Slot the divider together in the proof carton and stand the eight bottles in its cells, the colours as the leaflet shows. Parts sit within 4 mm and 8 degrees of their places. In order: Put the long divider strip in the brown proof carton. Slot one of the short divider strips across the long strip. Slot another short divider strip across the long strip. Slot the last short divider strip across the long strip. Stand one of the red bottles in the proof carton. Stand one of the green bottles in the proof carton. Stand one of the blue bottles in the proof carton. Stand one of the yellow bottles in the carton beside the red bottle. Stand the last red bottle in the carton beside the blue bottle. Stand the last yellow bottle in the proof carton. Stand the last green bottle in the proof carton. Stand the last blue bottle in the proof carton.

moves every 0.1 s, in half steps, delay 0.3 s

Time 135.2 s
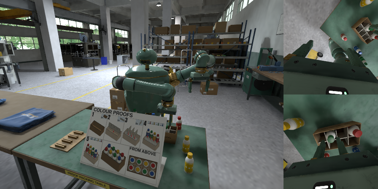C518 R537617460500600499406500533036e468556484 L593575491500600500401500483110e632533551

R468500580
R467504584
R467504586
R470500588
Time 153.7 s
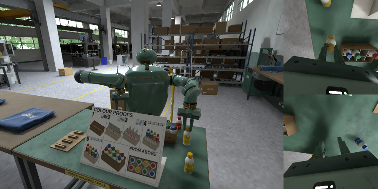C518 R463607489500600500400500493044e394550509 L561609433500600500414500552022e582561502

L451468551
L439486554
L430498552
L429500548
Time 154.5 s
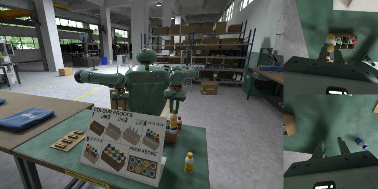C518 R463607489500600500400500493044e394550509 L543593450500600500414500552022e588547507

L454524538
L478546520
L495550505
L500540500
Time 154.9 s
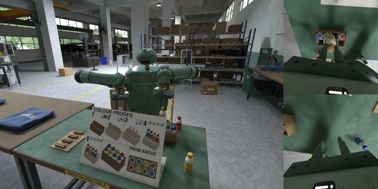C518 R463607489500600500400500493044e394550509 L529593461500600500414500552022e585544507

L500522500
L500510502
hold
hold
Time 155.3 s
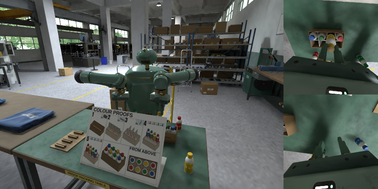C518 R464607489500600500400500493044e394550509 L526603463499600500414499552022e585549506

hold
L498502500
L496506501
L496508501
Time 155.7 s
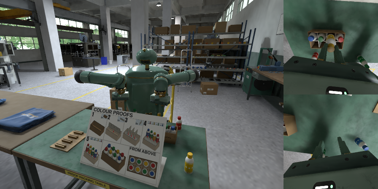C518 R463607489500600500400500493044e394550509 L526604463499600500414499552022e585550505

L499506502
hold
hold
hold
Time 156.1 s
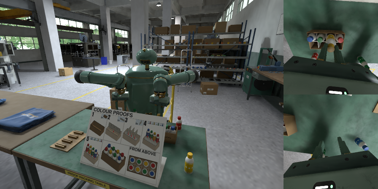C518 R463607489500600500400500493044e394550509 L526606463499600500414499552022e585550505

L500500500
L498502500
L499504502
L500506502
L502506501
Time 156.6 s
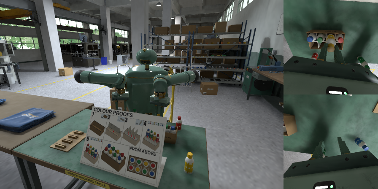C518 R463607489500600500400500493044e394550509 L526606463499600500414499552022e585551505

L500506500
L498508500
L498510500
L500510502
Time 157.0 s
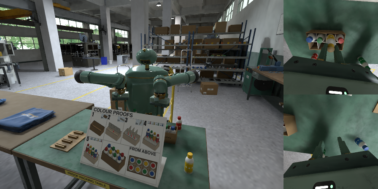C518 R463607489500600500400500493044e394550509 L526607463499600500414499552022e585551505

L502510501
L500510502
L499510502
L498510500
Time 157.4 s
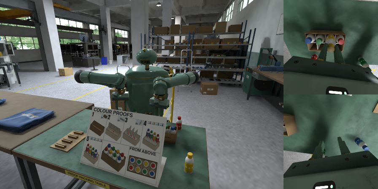C518 R463607489500600500400500493044e394550509 L526610463499600500414499552022e585553505

L500510500
L500510502
L500510502
L500508502
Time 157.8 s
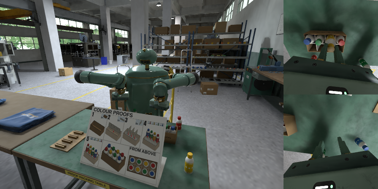C518 R463607489500600500400500493044e394550509 L525612463499600500414499552022e585554504

L500508502
L500510502
L500512500
L500510500
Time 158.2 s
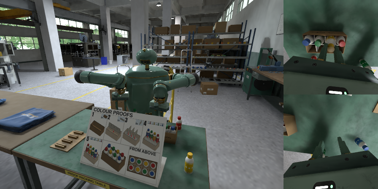C518 R463607489500600500400500493044e394550509 L525615464499600500414499552022e586556504

L500510502
L500510502
L502510500
L500508500
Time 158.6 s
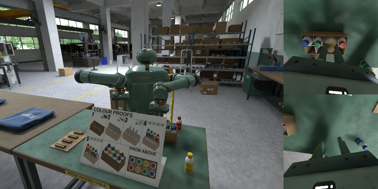C518 R463607489500600500400500493044e394550509 L525617463499600500414499552022e586557504

L499508502
L499508502
L498510500
L498510500
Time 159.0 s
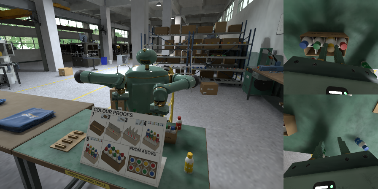C518 R463607489500600500400500493044e394550509 L526619463499600500414499552022e586559503

L500510500
L502510500
L502508500
L500504502
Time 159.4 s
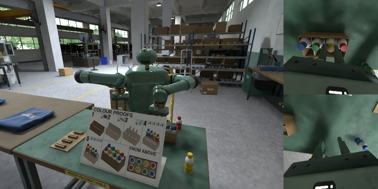C518 R463607489500600500400500493044e394550509 L525622463499600500414499552022e586560503

L500502502
L499504502
L499506502
L500498502
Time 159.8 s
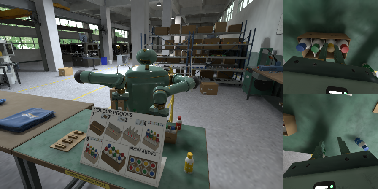C518 R463607489500600500400500493044e394550509 L525623463499600500414499552022e586561503

hold
hold
hold
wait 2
L499500502500500500514
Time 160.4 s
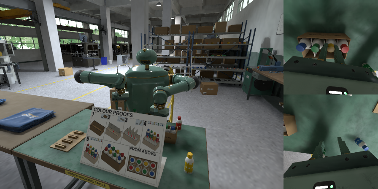C518 R463607489500600500400500493044e394550509 L525623463499600500414499552022e586561503

L499500502500500500512
hold
hold
hold
hold
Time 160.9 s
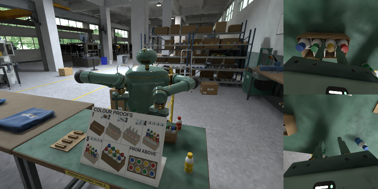C518 R463607489500600500400500493044e394550509 L525623464499600500414499552034e586561503

L502484500
L502472501500500500503
L502470501
L505472505
L520470516
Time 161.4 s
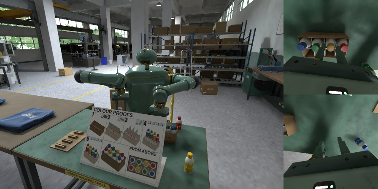C518 R463607489500600500400500493044e394550509 L525621463499600500414499552035e586560503

L540470529500500500505
L555478540
L565490546500500500503
L569496547
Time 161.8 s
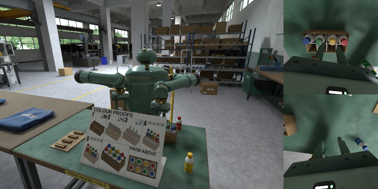C518 R463607489500600500400500493044e394550509 L529615466499600500414499552042e588556504

L572498551
L570498551
L570498551
L571500549
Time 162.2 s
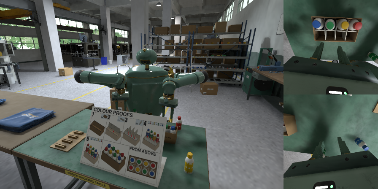C518 R463607489500600500400500493044e394550509 L543613475499600499414499552045e604553511

L570506545
L556524536
L539540524
L520538514
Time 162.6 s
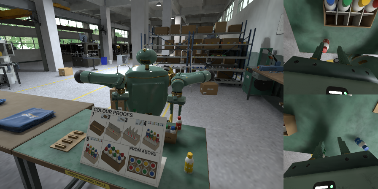C518 R463607489500600500400500493044e394550509 L558613486499600499414499552045e619553521

L506530507501500498495
L500524502
L500518500
L500510502
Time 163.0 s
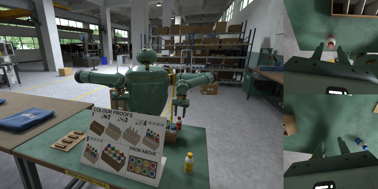C518 R463607489500600500400500493044e394550509 L565620491499600500414499552045e627558527

hold
hold
hold
hold
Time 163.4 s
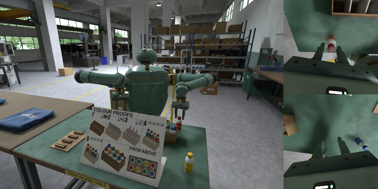C518 R463607489500600500400500493044e394550509 L565624491500600500414500552040e627560527

hold
L500502500500500500496
L500504500
L500502500500500500496
hold
L500498502500500500496
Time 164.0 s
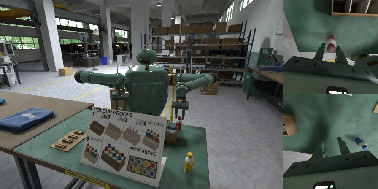C518 R463607489500600500400500493044e394550509 L565624491500600500414500552036e627560527

hold
L500500502500500500496
hold
L498500500500500500496
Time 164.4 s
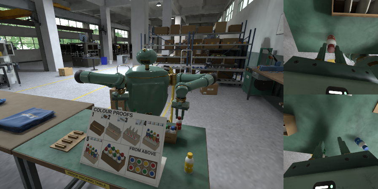C518 R463607489500600500400500493044e394550509 L565624491500600500414500552028e627560527

hold
L500498500500500500496
hold
L500500502500500500496
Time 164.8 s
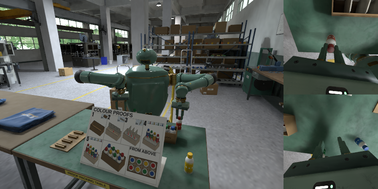C518 R463607489500600500400500493044e394550509 L565624491500600500414500552022e627560527

hold
L500498502500500500505
L500498500
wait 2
L499490502
L499480502
L500462502
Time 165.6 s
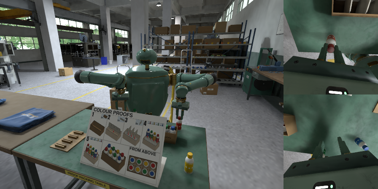C518 R463607489500600500400500493044e394550509 L565624491500600500414500552022e627560527

L502444500
L500434500
L495430497
L486436485
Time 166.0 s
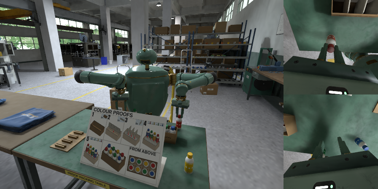C518 R463607489500600500400500493044e394550509 L565620491500600500414500552022e627557527

L480448468500500500500
L472470451
L465490441
L462500435
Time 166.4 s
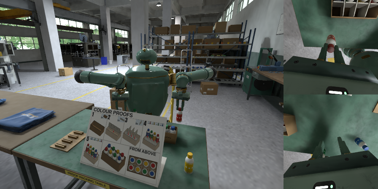C518 R463607489500600500400500493044e394550509 L564605489500600500414500552022e625549528

L460502436
L464502443
L470506454
L480514470
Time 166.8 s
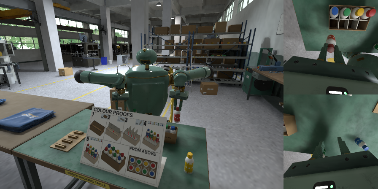C518 R463607489500600500400500493044e394550509 L557602477500600501414499552022e615547520

L490518486
L497512497
L500504500
hold
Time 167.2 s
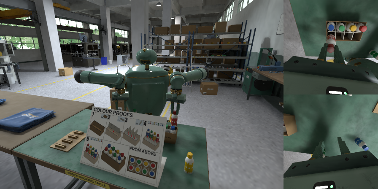C518 R463607489500600500400500493044e394550509 L550603466500600501414499552022e605549513

hold
L500502502
L500504502
L500504502
L500504502
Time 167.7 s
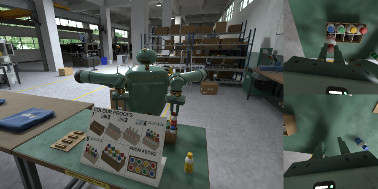C518 R463607489500600500400500493044e394550509 L550605466500600500414500552022e605550513

hold
hold
hold
L500500502
